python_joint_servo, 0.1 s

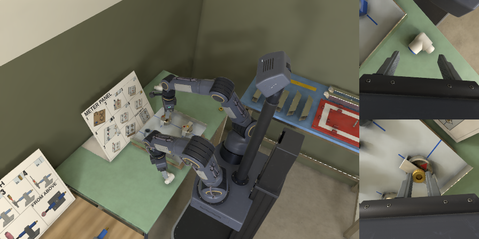R joints -61 52 -68 92 29 67 130, 475 -99 111, 0 0 -100, 66 -75 0, 26. L joints 26 10 29 122 -17 62 55, 304 208 84, -20 -16 -97, -64 77 0, 78. Torso joints 480. Base. Camera -79 997 1296, 28 -65 -70, -87 -48 10
right.servo_j([-1.062, 0.908, -1.182, 1.600, 0.509, 1.171, 2.271])
right.gripper.move(0.026)
left.servo_j([0.462, 0.178, 0.514, 2.137, -0.289, 1.082, 0.952])
left.gripper.move(0.078)
torso.move(0.480)
base.move(0.000, 0.000, 0.000)

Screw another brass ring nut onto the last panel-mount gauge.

right.servo_j([-1.071, 0.929, -1.213, 1.598, 0.539, 1.186, 2.387])
right.gripper.move(0.000)
